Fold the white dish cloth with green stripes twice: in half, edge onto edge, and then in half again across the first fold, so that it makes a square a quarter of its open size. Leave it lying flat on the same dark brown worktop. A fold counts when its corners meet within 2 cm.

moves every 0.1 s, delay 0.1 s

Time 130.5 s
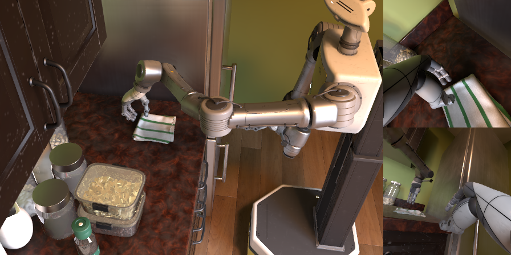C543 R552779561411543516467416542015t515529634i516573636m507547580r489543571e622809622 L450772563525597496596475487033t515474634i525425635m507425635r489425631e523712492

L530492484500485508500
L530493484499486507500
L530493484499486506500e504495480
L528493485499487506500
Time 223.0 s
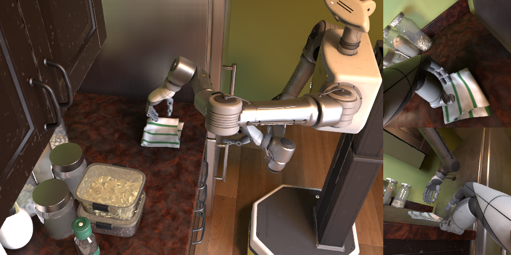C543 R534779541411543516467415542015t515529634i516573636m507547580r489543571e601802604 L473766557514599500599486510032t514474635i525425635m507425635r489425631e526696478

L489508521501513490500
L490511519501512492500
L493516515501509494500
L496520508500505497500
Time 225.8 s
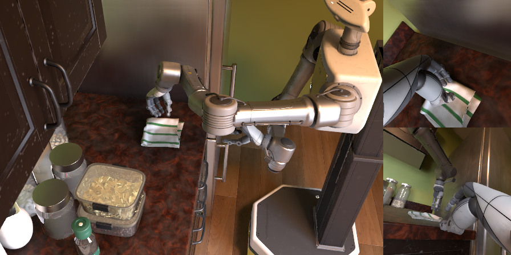C543 R534779541411543516467415542015t515529634i516573636m507547580r489543571e601802604 L475774568524596484576471442025t515470634i525429635m507429636r489428631e524702484

L508500503501518500500e500501500
L508499503501519500500
L508499503500519500500
L508500503501518500500
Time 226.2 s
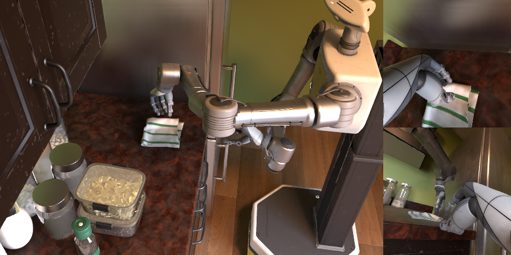C543 R534779541411543516467415542015t515529634i516573636m507547580r489543571e601802604 L477774569518596480560473425025t515470634i525429635m507429635r489428631e524703483

L507500503501518501500
L507500502501518501500
L508500503501518500500
L509499503500518500500
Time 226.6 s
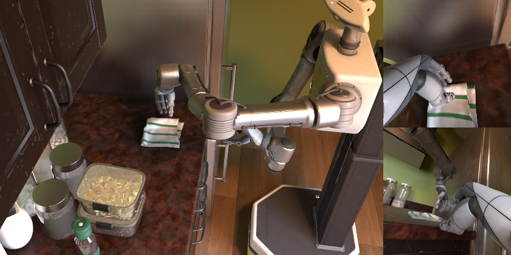C543 R534779541411543516467415542015t515529634i516573636m507547580r489543571e601802604 L479775570510597477535475410025t515470634i525429635m507429635r489428631e524705483

L508499503500518500500
L508499503501518500500e499503505
L508500502501518500500e499503505
L508500502501518501500e499503505
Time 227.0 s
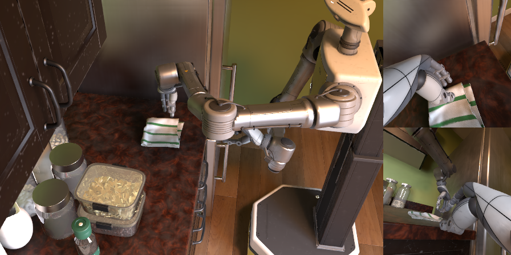C543 R534779541411543516467415542015t515529634i516573636m507547580r489543571e602802604 L482775571504597476512475404025t515470634i525429635m507429635r489428631e524706484

L507504503500517501500e499507507
L506508503500514500500
L504515502500508500500
L502520500
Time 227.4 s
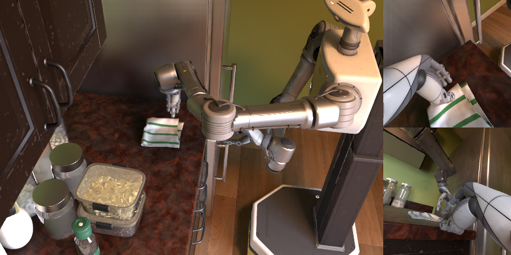C543 R534779541411543516467415542015t515529634i516573636m507547580r489543571e601802604 L484778572497597477487476404025t515470634i525429635m507429635r489428631e524708486

L502518500
L502513500
L502507501
hold
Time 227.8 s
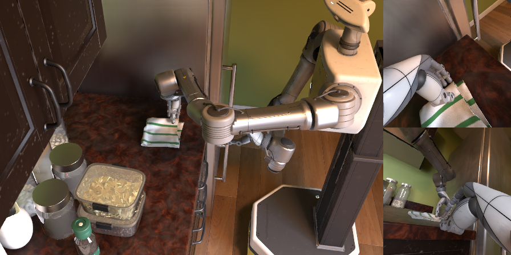C543 R534779541411543516467415542015t515529634i516573636m507547580r489543571e601802604 L484785571497597476486476404025t515470634i525429635m507429635r489428631e523713486

hold
hold
L501499500504500499500t501496500i500503500m500504500r500503500
L501500499507500499500t501494500i500505500m500505500r500505500
L501500499505500499500m500505500
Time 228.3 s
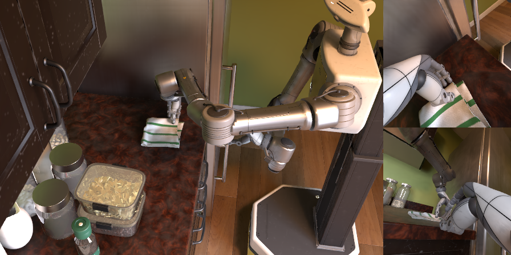C543 R534779541411543516467415542015t515529634i516573636m507547580r489543571e601802604 L484785572497597477486477404025t515470634i525429635m507429635r489428631e524714485

Lt501495500i500505500m500506500r500505500
R501499501 Lt501496500i500505500m500505500r500505500
Lt501496500i500505500m500506500r500505500
L501498500t501496500i500505500m500506500r500505500
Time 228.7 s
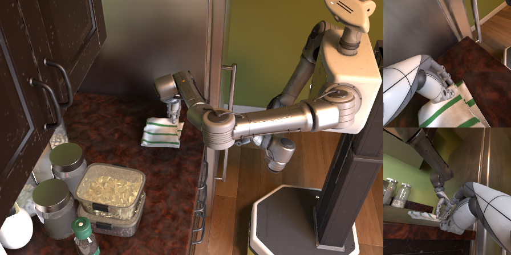C543 R534779541411543516467415542015t515529634i516573636m507547580r489543571e601802604 L484786572498599483486483403010t516463634i525436636m507437636r489435631e524716483

Lt501496500i500505500m500506500r500505500
Lt501496500i500506500m500506500r500505500
L501498501t501495500i500506500m500506500r500505500
Lt501495500i500506499m500506499r500505500
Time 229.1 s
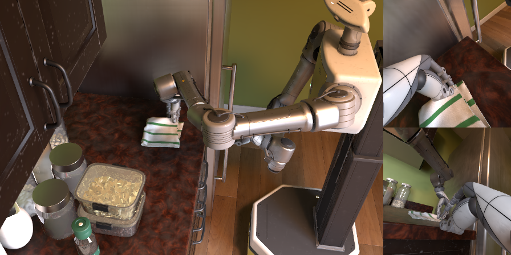C543 R534779540411543516467415542015t515529634i516573636m507547580r489543571e601802604 L484785571498599483486483403000t517458635i525442636m507444636r489441631e524715483

Lt501494500i499506499r500505500
Lt501495499i499504499m500503499r500504500
Lt503478492i496513495m499508496r500503500
L502497501t505461481i494522490m498514493
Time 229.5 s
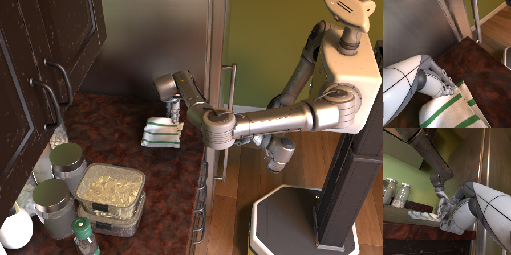C543 R534779541411543516467415542015t515529634i516573636m507547580r489543571e601802604 L484785571498599483486483403000t517458636i526445636m507446637r489447632e524715483

L502495502t507451471i492528485m498517490
Lt507452471
Lt507452471
Lt507453471
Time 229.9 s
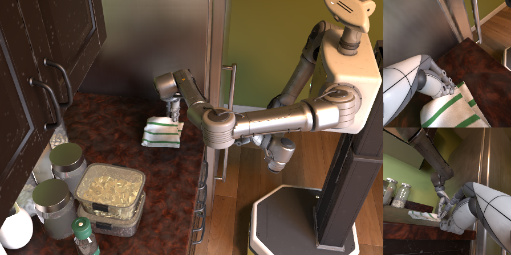C543 R534779541411543516467415542015t515529634i516573636m507547580r489543571e601802604 L484784572498599483486483403000t517457635i526446636m507447637r489449632e524715483

Lt507453472
Lt507453472
Lt507453472
Lt507453472
Lt507453472
Lt507453472
Lt507453472
L501497500t507453472
L502494500t507453472
L503492500t507453472
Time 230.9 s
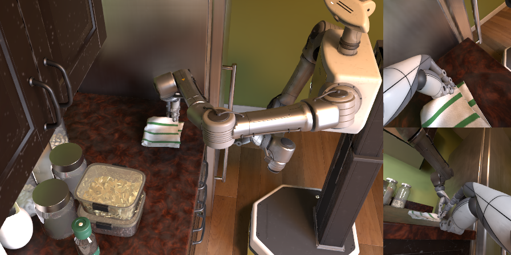C543 R534779541411543516467415542015t515529634i516573636m507547580r489543571e601802604 L484784572498599483486483403000t517456635i526445636m507447636r489449632e524715483

L504493499t507453472
L505495499t507453472
L506497500t507453472
L506499500t507453472
